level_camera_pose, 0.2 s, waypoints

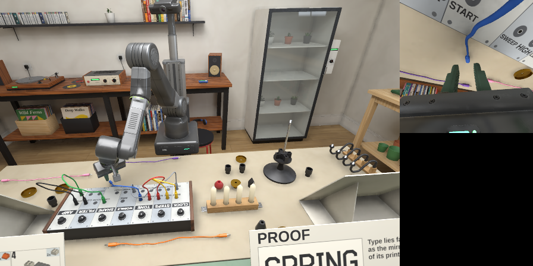R -396 597 692, -29 89 35, -77 0 -64, 26. Base. Camera 668, -1 49 87, 100 2 0
R401649423471589535423500436026 B500500500

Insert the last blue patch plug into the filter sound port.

R398655427471589535422500437026
